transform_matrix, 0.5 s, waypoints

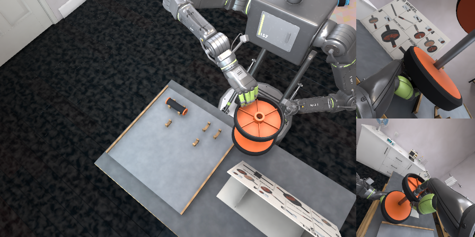R 444 80 300, 9 30 -95, 21 93 31, 3, tips 15 37 124, 22 58 126, 1 52 125, -12 53 120, -27 62 109. L 474 156 67, 75 -64 -17, -65 -76 -3, 26, tips 15 -25 124, 21 -66 125, 4 -66 125, -13 -66 122, -28 -63 109. Base. Camera 941 250 1156, -30 -34 -89, -62 78 -8
right matrix: -0.974 0.206 0.093 0.444 0.225 0.928 0.297 0.080 -0.025 0.310 -0.950 0.300; gripper: 0.003; thumb: 0.015 0.037 0.124; index: 0.022 0.058 0.126; middle: 0.001 0.052 0.125; ring: -0.012 0.053 0.120; little: -0.027 0.062 0.109
left matrix: 0.107 -0.648 0.754 0.474 -0.132 -0.761 -0.635 0.156 0.985 -0.031 -0.167 0.067; gripper: 0.026; thumb: 0.015 -0.025 0.124; index: 0.021 -0.066 0.125; middle: 0.004 -0.066 0.125; ring: -0.013 -0.066 0.122; little: -0.028 -0.063 0.109
base: 0.000 0.000 0.000

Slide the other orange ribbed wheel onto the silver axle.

right matrix: -0.974 0.206 0.096 0.437 0.225 0.927 0.300 0.082 -0.027 0.314 -0.949 0.302; gripper: 0.000; thumb: 0.018 0.067 0.110; index: 0.020 0.042 0.119; middle: 0.004 0.041 0.118; ring: -0.012 0.049 0.118
left matrix: 0.098 -0.647 0.757 0.474 -0.128 -0.762 -0.635 0.155 0.987 -0.035 -0.158 0.066; gripper: 0.011; thumb: 0.015 -0.058 0.112; index: 0.020 -0.047 0.119; middle: 0.004 -0.055 0.121; ring: -0.012 -0.061 0.120
base: 0.000 0.001 0.000
